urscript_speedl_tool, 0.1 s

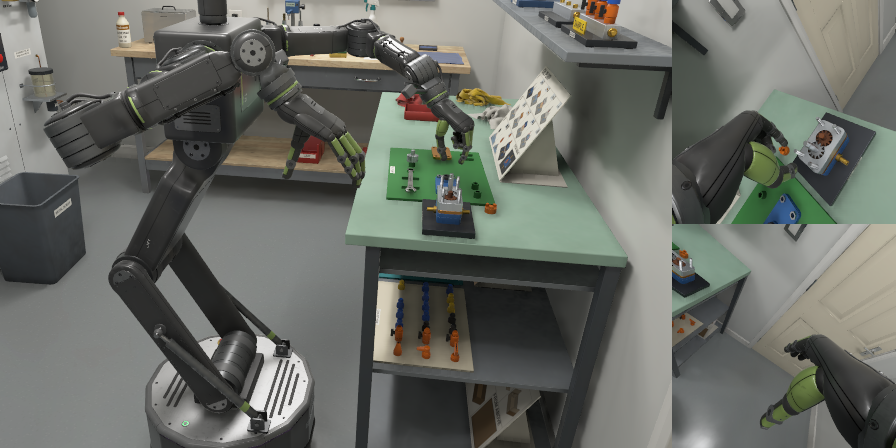R -15 353 900, 1 100 -1, 99 -1 -12, 96, tips 15 -12 123, 21 106 124, 4 106 125, -13 107 122, -28 104 102. L 299 475 1346, 3 100 -1, -83 4 55, 17, tips 15 -24 125, 15 -69 126, 6 -43 75, -10 -40 66, -22 -39 60. Base. Camera 1489, 1 44 90, 100 -2 0

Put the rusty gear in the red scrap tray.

speedl(in_tool([0.000, 0.000, 0.000, 0.00, 0.00, 0.00]), a=5) # right
rq_move(0) # right
set_thumb([0.000, 0.000, 0.000]) # right
set_index([0.000, 0.000, 0.000]) # right
set_middle([0.000, 0.000, 0.000]) # right
set_ring([0.000, 0.000, 0.000]) # right
set_little([0.000, 0.000, 0.000]) # right
speedl(in_tool([0.163, -0.090, 0.008, 0.06, 0.01, 0.22]), a=5) # left
rq_move(210) # left
set_thumb([0.000, 0.000, 0.000]) # left
set_index([0.000, 0.000, 0.000]) # left
set_middle([0.000, 0.000, 0.000]) # left
set_ring([0.000, 0.000, 0.000]) # left
set_little([0.000, 0.000, 0.000]) # left
set_base([0.000, 0.000, 0.00])
